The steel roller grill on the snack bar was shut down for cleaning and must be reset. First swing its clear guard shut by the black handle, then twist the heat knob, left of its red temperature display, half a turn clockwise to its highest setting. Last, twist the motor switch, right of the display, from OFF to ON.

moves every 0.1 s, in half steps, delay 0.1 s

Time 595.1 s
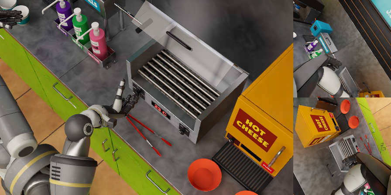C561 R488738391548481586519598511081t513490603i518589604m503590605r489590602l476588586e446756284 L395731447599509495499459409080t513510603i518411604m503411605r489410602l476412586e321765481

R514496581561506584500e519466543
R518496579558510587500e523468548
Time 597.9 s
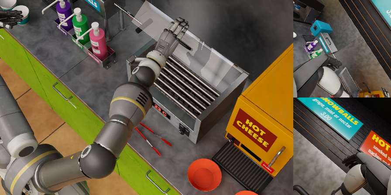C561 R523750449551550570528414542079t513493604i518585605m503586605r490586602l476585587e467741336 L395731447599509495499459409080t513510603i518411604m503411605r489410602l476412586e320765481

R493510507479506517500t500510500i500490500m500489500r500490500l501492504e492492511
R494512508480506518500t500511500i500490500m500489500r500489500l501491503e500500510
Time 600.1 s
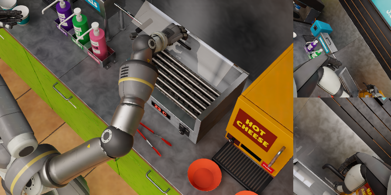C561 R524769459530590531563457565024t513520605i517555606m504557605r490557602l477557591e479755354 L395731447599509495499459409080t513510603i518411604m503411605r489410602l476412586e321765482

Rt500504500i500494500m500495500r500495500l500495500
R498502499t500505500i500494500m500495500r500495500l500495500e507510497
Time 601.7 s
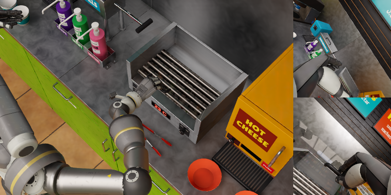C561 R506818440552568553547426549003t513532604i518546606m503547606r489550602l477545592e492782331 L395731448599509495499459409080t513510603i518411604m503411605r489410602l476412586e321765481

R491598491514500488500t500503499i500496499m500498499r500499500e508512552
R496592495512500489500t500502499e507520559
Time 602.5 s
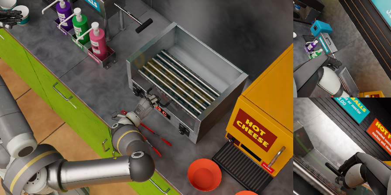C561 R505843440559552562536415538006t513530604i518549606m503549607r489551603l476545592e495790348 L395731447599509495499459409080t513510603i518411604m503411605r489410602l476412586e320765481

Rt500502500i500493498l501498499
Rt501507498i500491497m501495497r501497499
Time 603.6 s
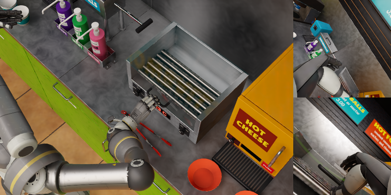C561 R502838431559553561537415539055t513506605i517573606m503573606r489573602l476573592e494788340 L395731447599509495499459409080t513510603i518411604m503411605r489410602l476412586e320765481

R512478399e474512360
R520488399l500501500
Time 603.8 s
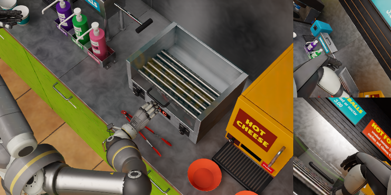C561 R503835417559553561537415539056t513505605i517573606m503573606r489574602l477575591e491786320 L395731448599509495499459409080t513510603i518411604m503411605r489410602l476412586e321765481

R518496425
R511500456
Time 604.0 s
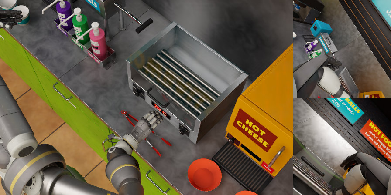C561 R505834408559553561537415538056t513505605i517573606m503573606r489574602l477576591e486791305 L395731447599509495499459409080t513510603i518411604m503411605r489410602l476412586e320765482

R509504470
R513504468500502500500e456582423
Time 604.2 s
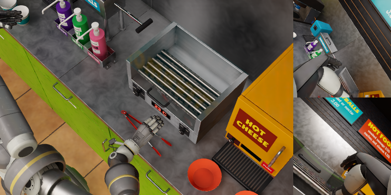C561 R505834406559553561537415539056t513505605i517573606m503573606r489574602l477576591e484794302 L395731447599509495499459409080t513510603i518411604m503411605r489410602l476412586e320765481

R510502468e437630419
R505502472500498500500e431632432
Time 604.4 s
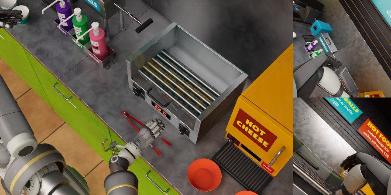C561 R507835402559553560537415538056t513505605i517573606m503573606r489574602l477576591e480802294 L395731447599509495499459409080t513510603i518411604m503411605r489410602l476412586e320765481

R505510469e427606447
R511536449500500500500
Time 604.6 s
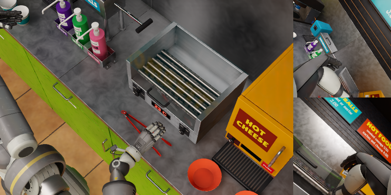C561 R507835399558553561536415539056t513505605i517573606m503573606r489574602l477576591e472817286 L395731447599509495499459409080t513510603i518411604m503411605r489410602l476412586e321765482

R504550452502502501500e432560465
R487548494503506502500e492526504
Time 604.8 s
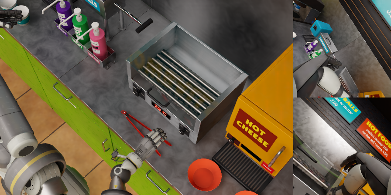C561 R508840393559553561537415539056t513505605i517573606m503573606r489574602l477576591e463827280 L395731447599509495499459409080t513510603i518411604m503411605r489410602l476412586e321765482

R475540536505508503500e525534534
R470536553508512506500e504590549
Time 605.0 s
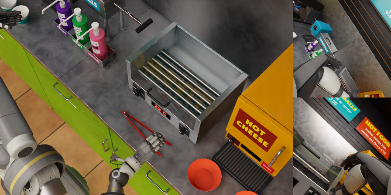C561 R506845394560553560538415536056t513505605i517573606m503573606r489574602l477576591e461830280 L395731447599509495499459409080t513510603i518411604m503411605r489410602l476412586e320765481

R464532558515518510500e478638570
R458528566520522514500e463648594
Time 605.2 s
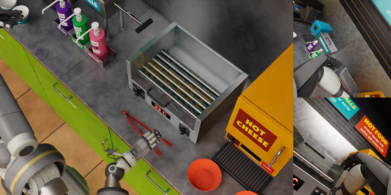C561 R503849400562552559543415531056t513505605i517573606m503573606r489574602l477576591e462839285 L395732448599509495499459409080t513510603i518411604m503411605r489410602l476412586e321765482

R460528575520524514500e452640613
R459528579521526515500e442626625
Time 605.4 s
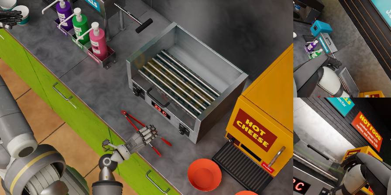C561 R499851407564551557549415520056t513505605i517573606m503573606r489574602l477576591e458856295 L395731447599509495499459409080t513510603i518411604m503411605r489410602l476412586e321765481

R459526579521526515500e433606631
R460522577521526515500e429582633
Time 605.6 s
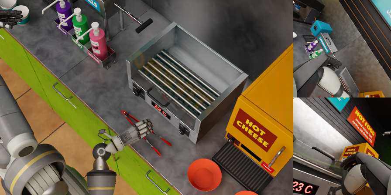C561 R493855418568550554557418505056t513505605i517573606m503573606r489574602l477576591e448875317 L395731447599509495499459409080t513510603i518411604m503411605r489410602l476412586e321765481

R460522577521528515500e428562630
R462522578521528515500e432542628
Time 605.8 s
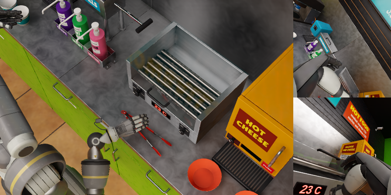C561 R489857427571549551561421492056t513505605i517573606m503573606r489574602l477576591e440882331 L395731447599509495499459409080t513510603i518411604m503411605r489410602l476412586e321765481

R464524580521526515500e457520621
R465524581523526516500e490500615
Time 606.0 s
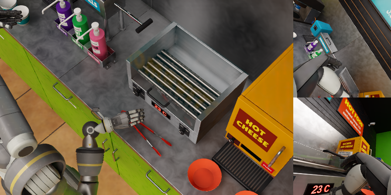C561 R485860436573549547564426479056t513505605i517573606m503573606r489574602l477575591e435885345 L395731447599509495499459409080t513510603i518411604m503411605r489410602l476412586e321765481

R468524580523528516500e510484615
R471524580521528515500e494480613
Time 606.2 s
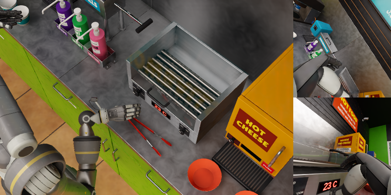C561 R482863444575550544565432465056t513505605i517573606m503573606r489574602l477576591e436883358 L395731447599509495499459409080t513510603i518411604m503411605r489410602l476412586e321765481

R473528581520526514500e474476611
R479532576518524515500e483468601
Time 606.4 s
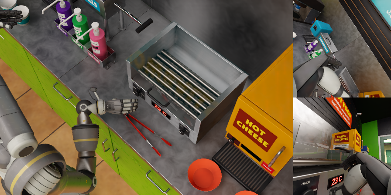C561 R479866453577550540564439454056t513505605i517573606m503573606r489574602l477575591e433881370 L395731447599509495499459409080t513510603i518411604m503411605r489410602l476412586e321765482

R492532560518520513500e500466580
R502530538513516509500e504472554
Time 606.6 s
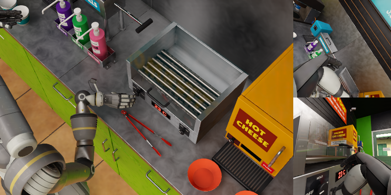C561 R478869460578551537562445444056t513505605i517573606m503573606r489574602l477575591e433877379 L395731447599509495499459409080t513510603i518411604m503411605r489410602l476412586e321765481

R503518517505508506500e502486526
R499504504
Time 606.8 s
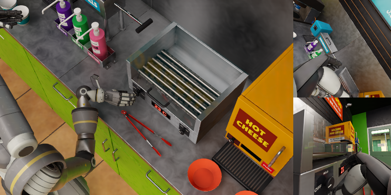C561 R478871462578551536561448441056t513505605i517573606m503573606r489574602l477575591e434875382 L395731447599509495499459409080t513510603i518411604m503411605r489410602l476412586e321765481

hold
hold
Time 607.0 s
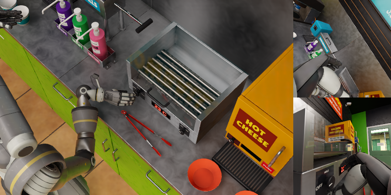C561 R478871462578552536562448441056t513505605i517573606m503573606r489574602l477576591e434875383 L395731447599509495499459409080t513510603i518411604m503411605r489410602l476412586e321765482

R515518513t500502500i500499500m500497500r500498500l500496500e520490509
R528530522t500506500i500495500m500494500r500494500l500493500e536478518
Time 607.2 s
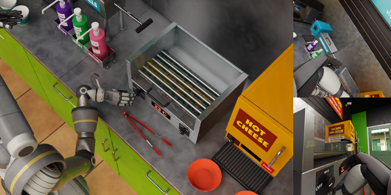C561 R478872463578552536562449441056t513505605i517573606m503573606r489574602l477575591e434875383 L395731447599509495499459409080t513510603i518411604m503411605r489410602l476412586e321765482

R532528520t500509500i500492500m500491500r500491500l500491500e532478517
R522518513t500511500i500490500m500490500r500489500l500490500e519484511
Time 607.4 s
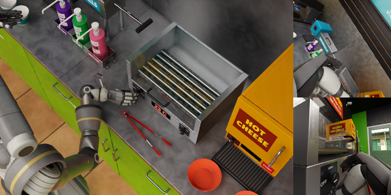C561 R482875465578552536562448441049t513508605i517570606m503569606r490570602l477570592e438873384 L395731447599509495499459409080t513510603i518411604m503411605r489410602l476412586e321765482

R510508507t500511500i500489500m500489500r500489500l500494500e513490506
R503502502t500509500i500495500m500494500r500495500l500495500e512494504
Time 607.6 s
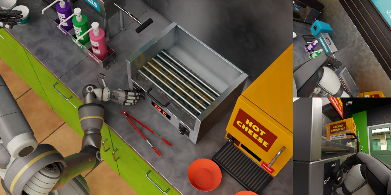C561 R484877466578552536562448441036t513515605i517564606m503563606r490563602l477564592e440871386 L395731447599509495499459409080t513510603i518411604m503411605r489410602l476412586e321765481

Rt500503500i500495500m500495500r500495500l500496500e513496502
Rt500505499i500495499m500498499r500495500l500494500
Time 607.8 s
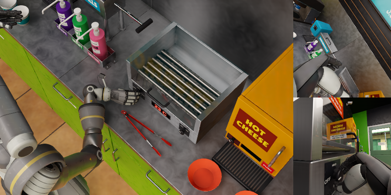C561 R484877467578552536562448441029t513519605i517561606m503559606r490559602l477561592e442870386 L395731447599509495499459409080t513510603i518411604m503411605r489410602l476412586e321765482

Rt501518495i500489497m500494498r500495500l500495500
R500500500502500501500t503529489i500484495m500492497
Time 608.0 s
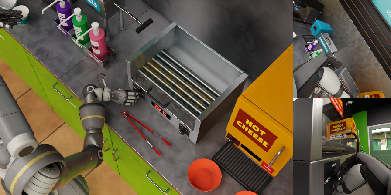C561 R484877467578552536562448441027t513519605i518559605m503558605r490555602l477557592e442870386 L395731447599509495499459409080t513510603i518411604m503411605r489410602l476412586e321765482

R500500500507500507500t503526491i499486496l500498500
R501498498514502515500i499485496m501491497r500498500l500497500
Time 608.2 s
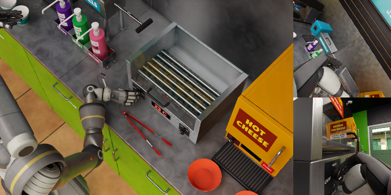C561 R484877467577552537563450440025t513521604i518558605m503558605r490554602l477556592e442870386 L395731448599509495499459409080t513510603i518411604m503411605r489410602l476412586e321765482

R502498497519502521500t503522492i499486496r500498500e502502494
R503498495524500524500t503520494i499488497m501492498r500498500
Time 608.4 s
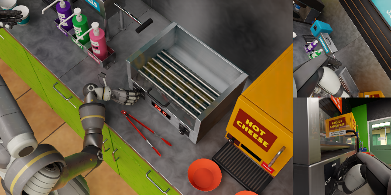C561 R484877467574555539565458437025t512521604i518558605m503558605r490553602l477554592e442870386 L395731447599509495499459409080t513510603i518411604m503411605r489410602l476412586e321765482

R503498495526500526500t503516495i499490497m500494498
R502500497527500528500t503514497i499492498
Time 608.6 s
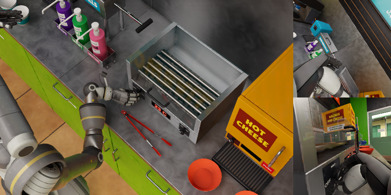C561 R485877467567558547570474433025t512520604i518558605m503558605r490552602l477553592e442871384 L395731447599509495499459409080t513510603i518411604m503411605r489410602l476412586e321765482

R502500497527502528500t503511498i499493499m500495499
R502500497527502528500t502510498
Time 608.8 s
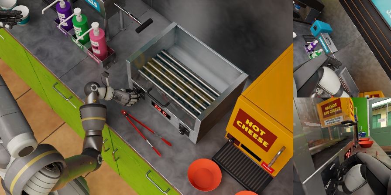C561 R485877466560560553571489431026t513520604i518559605m503558605r490552602l477553592e440872383 L395731447599509495499459409080t513510603i518411604m503411605r489410602l476412586e321765482

R502500497525500527500t501510498i499494499m501496499
R502500497525500527500t501509498e496508488
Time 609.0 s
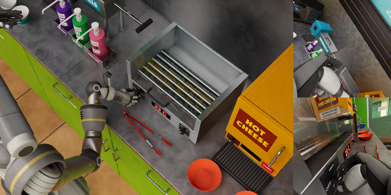C561 R485877466554561559572503431026t513519604i518559606m503557606r490552602l477553592e439873382 L395731447599509495499459409080t513510603i518411604m503411605r489410602l476412586e321765482

R504502498528500527500t501508498e505506486
R502502497528500527500m500497499e514502483
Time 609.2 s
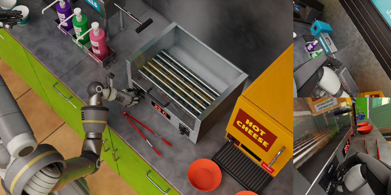C561 R485877466549560563571514431026t513519604i518559606m503558606r490552602l477553592e439874381 L395731447599509495499459409080t513510603i518411604m503411605r489410602l476412586e321765482

R502502497525500527500t501510498m500496499
R504502498525500527500t501514497i499492498
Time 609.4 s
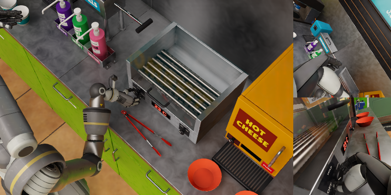C561 R485877466542557571569532434027t513519604i518558606m503557605r490552602l477553592e441874378 L395731447599509495499459409080t513510603i518411604m503411605r489410602l476412586e320765481

R502502497527502528500t502516496i499491497m500495498e494510488
R502502497527502528500
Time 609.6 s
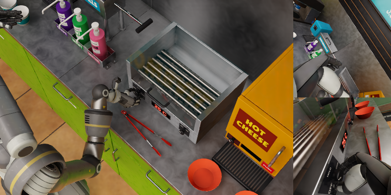C561 R485877466537555575566542437026t513519604i518558606m503557605r490552602l477553592e440875378 L395731447599509495499459409080t513510603i518411604m503411605r489410602l476412586e320765481

R502502497525500527500
R502502497527500528500t502517496
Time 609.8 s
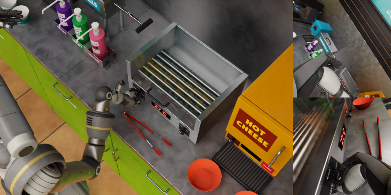C561 R485877466532550580560555442026t513519604i518558605m503557605r490552602l477553592e439876376 L395731448599509495499459409080t513510603i518411604m503411605r489410602l476412586e321765482

R502504497527500528500t502519495i499490498m501494499
R502504497525500527500
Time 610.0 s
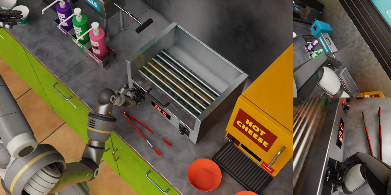C561 R485877466525543587552569450026t513520604i518558605m503557605r490552602l477553592e437878375 L395731447599509495499459409080t513510603i518411604m503411605r489410602l476412586e321765482

R502504497525500527500m501494498e489508488
R501504498525502527500t502518495e504506481
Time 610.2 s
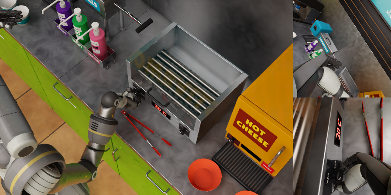C561 R485877466521537590545579457026t513520604i518558606m503557606r490552602l477553592e435879373 L395731447599509495499459409080t513510603i518411604m503411605r489410602l476412586e321765481

R501504498523502526500t502516496i499491497m500495498e514504476
R501504498519500521500t502514497i499491498
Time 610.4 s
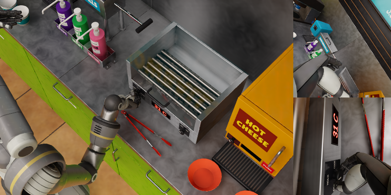C561 R485877466519532593538585463026t513520604i518558606m503557605r490552602l477553592e436879372 L395731447599509495499459409080t513510603i518411604m503411605r489410602l476412586e321765481

R501502498511500512500i499492498
Rt502513497m500496499
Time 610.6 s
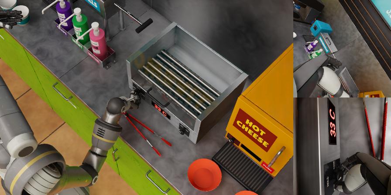C561 R485877466517526595532590469026t513519604i518558606m503557605r490552602l477553592e436880370 L395731447599509495499459409080t513510603i518411604m503411605r489410602l476412586e320765482

Ri499493498
Rt502512497
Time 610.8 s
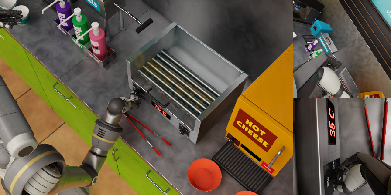C561 R485877466517526595531590469026t513519604i518558605m503557605r490552602l477553592e436880370 L395731447599509495499459409080t513510603i518411604m503411605r489410602l476412586e321765481

Rt501509498i500495499m501497499
Rt500503500i500498500m500499500
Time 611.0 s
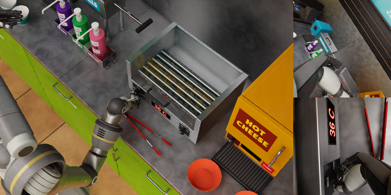C561 R485877466517527595532590469026t513519604i518558605m503557605r490552602l477553592e436880370 L395731447599509495499459409080t513510603i518411604m503411605r489410602l476412586e321765481

Rt500499500i500501500m500501500
R500502500r500501500l500501500
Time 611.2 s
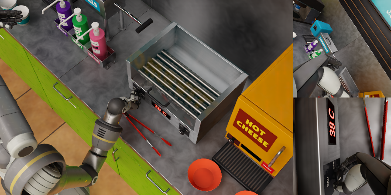C561 R485877466517527595532590469028t513518605i518559606m503558606r490552602l477553592e436880370 L395731447599509495499459409080t513510603i518411604m503411605r489410602l476412586e321765481

Ri500501500m500501500r500502500l500502500
Rt501500500i500501500m500501500
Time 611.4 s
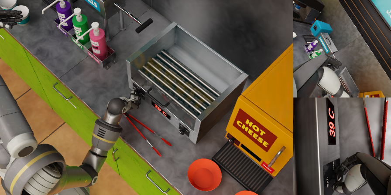C561 R485878466517527595531590469030t512517605i518560606m503558605r490552602l477554592e436880370 L395731447599509495499459409080t513510603i518411604m503411605r489410602l476412586e321765481

R500500500498500499500t501498500i500503500m500503500r500504500l500504500
R500498500493500493500t500494500i499507500m500507500r500509500l500509500
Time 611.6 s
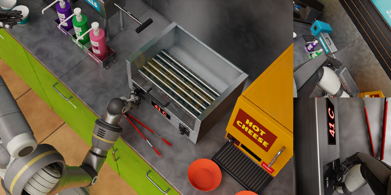C561 R485878466517527595532590469032t513516605i518561606m503559605r490554602l477556592e436880370 L395731447599509495499459409080t513510603i518411604m503411605r489410602l476412586e321765481

R499498502488500486500t500492500i500507500m500508500r500512500l500511500
R499496502481500479500t500496500r500510500l500509500
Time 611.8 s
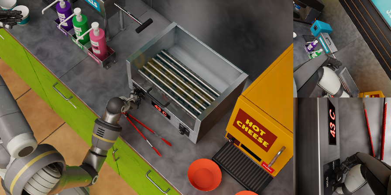C561 R485878466518531593536586465041t513512605i517566606m503565606r490561602l477563592e437879371 L395731447599509495499459409080t513510603i518411604m503411605r489410602l476412586e321765481

R499496502475500473500r500507500l500506500e520490509
R499498502473500472500t500501500l500504500
